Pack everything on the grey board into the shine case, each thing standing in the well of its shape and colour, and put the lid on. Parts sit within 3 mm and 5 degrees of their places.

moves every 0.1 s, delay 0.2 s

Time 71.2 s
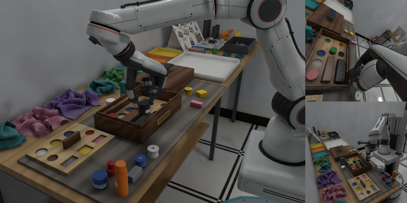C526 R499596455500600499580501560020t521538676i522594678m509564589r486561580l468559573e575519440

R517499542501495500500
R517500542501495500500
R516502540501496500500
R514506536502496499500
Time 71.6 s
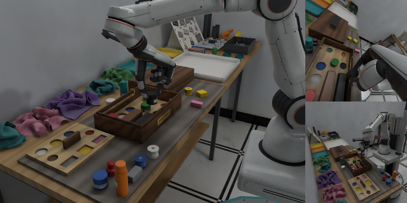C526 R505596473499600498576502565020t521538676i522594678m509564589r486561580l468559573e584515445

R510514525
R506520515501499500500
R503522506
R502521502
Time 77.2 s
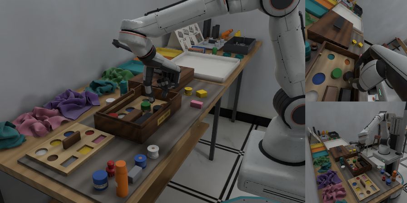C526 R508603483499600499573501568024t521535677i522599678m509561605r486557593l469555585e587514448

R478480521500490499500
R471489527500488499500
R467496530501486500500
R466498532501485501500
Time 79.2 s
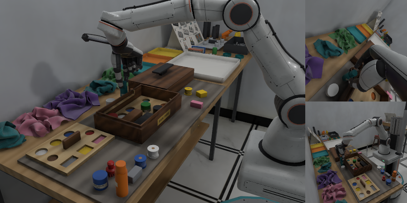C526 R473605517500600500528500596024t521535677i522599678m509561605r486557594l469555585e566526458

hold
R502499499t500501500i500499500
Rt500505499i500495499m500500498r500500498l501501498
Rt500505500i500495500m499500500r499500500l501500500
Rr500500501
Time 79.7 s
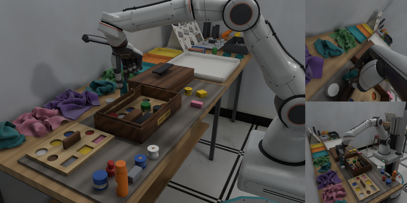C526 R473605516500600500528500596024t522535677i522598678m509561605r486557594l469555585e566526458

Rt500502500i500497500r500500501
Rt500503500i500495500
Rt500504500
Ri500496500
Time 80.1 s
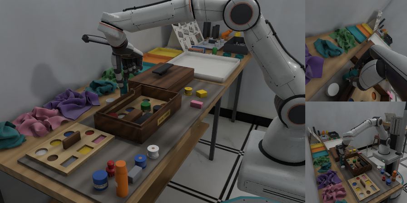C526 R473605516500600500528500596015t522540676i522593678m509561605r486557594l470555585e566526458

Rt500503500i500495500
Rt500503500i500495500
Rt499504500i499499500
Rt500503499i500497499r500500499
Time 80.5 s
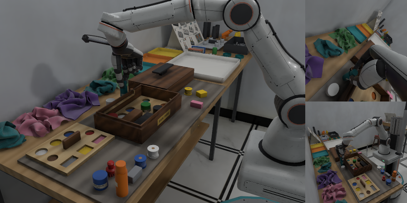C526 R473605516500600500528500596010t522544677i522589678m508561605r486557594l470555585e566526458

Rt500507498i501492497m500500496r500500496l500501497
Rt501510497i502488496l501500496
Rm500500495r500500496l501501496
Rt501511497m500500495r500500496l501501496
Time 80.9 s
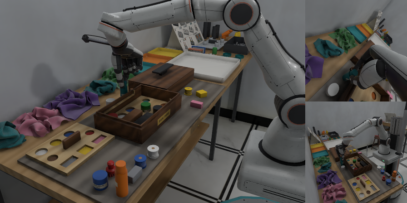C526 R473605516500600500528500596009t521544676i522587678m509562603r486557592l470556583e566526458

Rr500500496
Rm500500496r500501496l500501497
Rm500500496r500501496l500501497
R501495500
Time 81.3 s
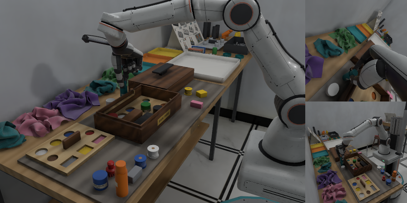C526 R473605516500600500528500596008t521545676i522587678m509562598r486557587l470557578e566526458

R501491500m500500496r500501496l500501497
R501484500m500500496l500501497
R501479500
R501471500m500501497r499502498l500501498
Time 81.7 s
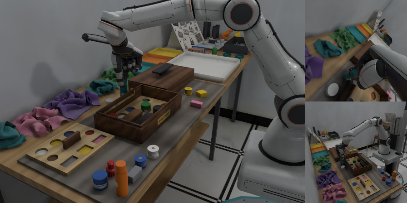C526 R473602516500600500528500596008t521545676i522587678m509562592r486558582l469558574e567525458

R502466500
R507462499
R516463498
R529476497
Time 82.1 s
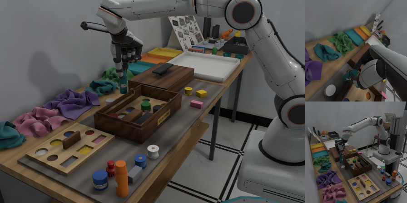C526 R474588516500600500528500596009t521545676i522587678m509563590r486560580l469559572e569524457

R540491496499500500500
R543501495
R540504495499500499500
R528513496
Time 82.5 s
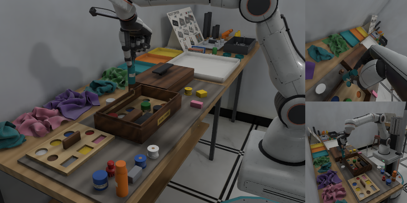C526 R487582515499600499528501596009t521545676i522587678m509563590r486560580l469559572e584515454

R516520499
R507523500
R502521501
R501519501
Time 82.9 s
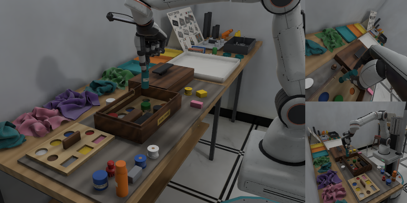C526 R497590513500600498527501596009t521545676i522587678m509563590r486560580l469559572e590513453

R501518500
R501514499
R501510499
Rt502511497m500501499r500501499
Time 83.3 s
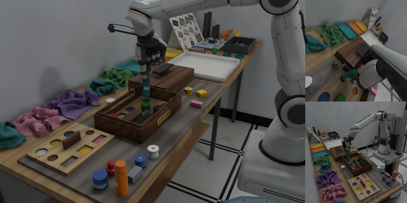C526 R497598513501600499528501596009t521545676i522587678m509563590r486560580l469559572e588513453

R501500500
hold
hold
R501500500
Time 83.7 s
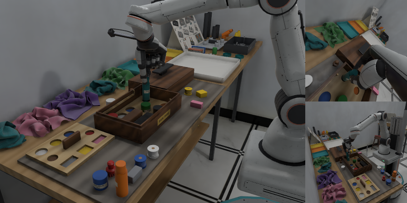C526 R497600513501600499528501596009t522545676i522587678m509564589r486561579l469560572e588513453

R501502500
R501502500
R502501500
R502500500
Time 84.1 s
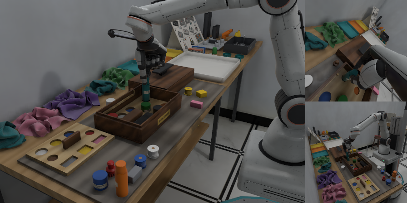C526 R497601513501600499528501596009t522545676i522587678m509564589r486561579l469559572e588514453

R501500500
R501500500
R501500500
R501500500
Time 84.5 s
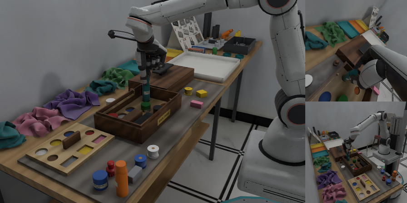C526 R497601513501600499528501596009t522545676i522587678m509564589r486561579l469559572e588514453

R501501500
hold
R502500500
R501500500
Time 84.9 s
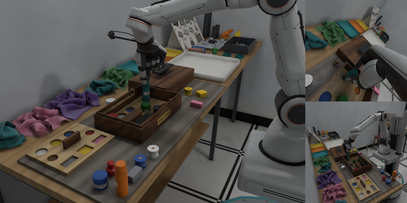C526 R497602513501600499528501596009t522545676i522587678m509564589r486561579l469559572e588514453

R501501501
R501502501
R501502500
R501501500
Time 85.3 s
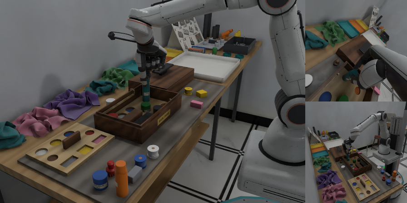C526 R497603513501600498528501596009t522545676i522587678m509564589r486561579l469559572e588514453

R501500500
R501500500
R501500500
hold
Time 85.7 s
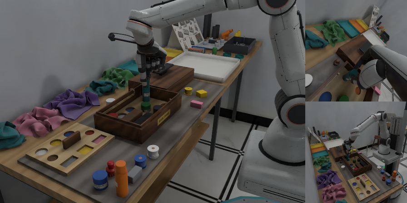C526 R497603513501600499528501596009t522545676i522587678m509564589r486561579l469559572e588514453

R501500500
hold
hold
R502499500
hold
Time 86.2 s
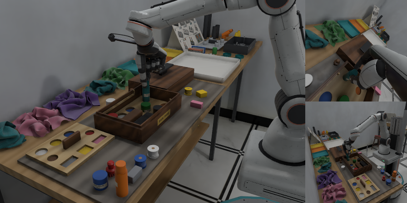C526 R497604513501600499528501596009t522545676i522587678m509564589r486561579l469559572e587514453

hold
Rt501505499i500495499
Rt500499500i500499500
Ri500501500
Rt500499500i500501500
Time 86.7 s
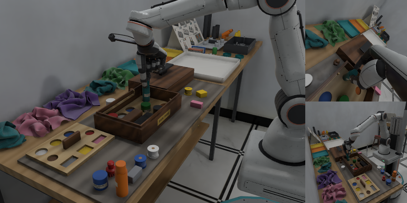C526 R497604513501600499528501596010t522544676i522588678m509564589r486561579l469559572e588514453

Rt500499500i500502500
Rt500497500i500503500
Rt500491500i500509500m500498506r500498505l501498505
Ri499509500m500499506l500498504
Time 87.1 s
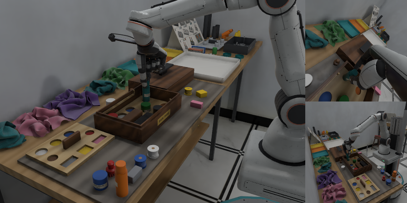C526 R497604513501600499528501596015t522541676i522591678m509564589r486561579l469559572e588514453

Rm500498511r500498510l501497508
Rm500500506r500499507l500499504
Rt500499500m500501506r500500505
Rm500500503r500500503l500500502
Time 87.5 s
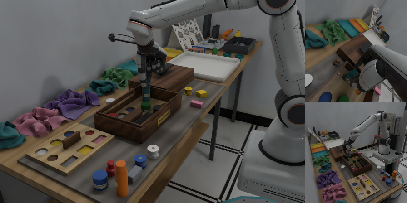C526 R497604513501600499528501596025t522534676i521599678m509562599r486558590l469556580e588514453

Rm500500503r500500503
Rm500500503l501500502
Rm500500503r500499502l501500502
Rl500500502
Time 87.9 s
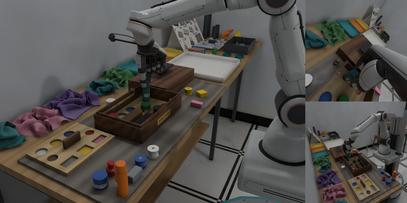C526 R497604513501600499528501596026t521534676i521599678m509562604r486557593l470556582e588514453

Rm500500502l500500502
R501497500l500499502
R501494500
R501489500
R501483500
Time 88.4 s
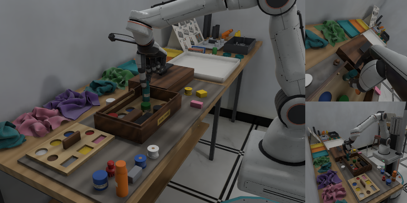C526 R497602513501600499528501596026t521534676i521599678m509562605r486557594l469555585e588514453

R497479499500500501500
R491479497
R480486493501500502500
R469496489502500504500
